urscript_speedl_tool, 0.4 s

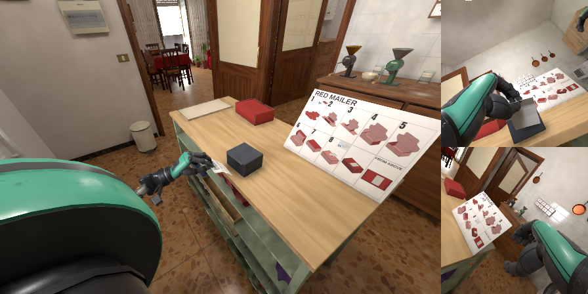R 472 178 134, 16 88 44, 31 -47 83, 49, tips 15 14 124, 21 79 126, 4 79 125, -13 80 122, -27 82 109. L -65 417 462, 90 36 24, -32 93 -20, 0, tips 15 -42 123, 24 -52 125, 6 -54 125, -10 -42 56, -22 -42 51. Base. Head 41 32. Camera 1351, -3 59 81, 100 6 0

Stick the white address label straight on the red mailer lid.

speedl(in_tool([0.000, 0.000, 0.000, 0.00, 0.00, 0.00]), a=5) # right
rq_move(124) # right
set_thumb([0.000, 0.000, 0.000]) # right
set_index([0.000, 0.000, 0.000]) # right
set_middle([0.000, 0.000, 0.000]) # right
set_ring([0.000, 0.000, 0.000]) # right
set_little([0.000, 0.000, 0.000]) # right
speedl(in_tool([0.164, -0.009, -0.014, -0.05, 0.39, 0.30]), a=5) # left
rq_move(254) # left
set_thumb([0.000, 0.000, 0.000]) # left
set_index([0.000, 0.000, 0.000]) # left
set_middle([0.000, 0.000, 0.000]) # left
set_ring([0.000, 0.000, 0.000]) # left
set_little([0.000, 0.000, 0.000]) # left
set_base([0.000, 0.000, 0.000])
set_head([0.00, 0.00])
